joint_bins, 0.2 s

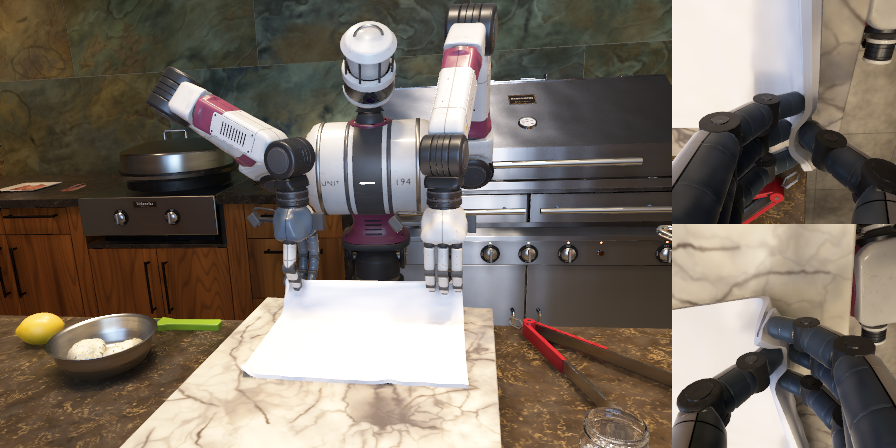R joints 138 27 55 113 120 66 75, 476 -109 89, 0 0 -100, -99 12 0, 1, tips 0 -9 145, 23 -3 144, 0 10 148, -23 1 145. L joints 161 -2 12 111 -6 -42 9, 499 164 88, -1 0 -100, -99 11 1, 2, tips 0 19 144, 23 5 144, 0 -1 146, -23 6 143. Torso joints 180. Camera 1416 134 436, -96 -17 -24, -16 99 -5

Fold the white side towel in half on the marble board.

128 127 131 116 133 136 117 0 128 128 128 128 128 128 128 128 128 128 128 128 128 128 128 117 128 117 127 0 128 128 128 128 128 128 128 128 128 128 128 128 128
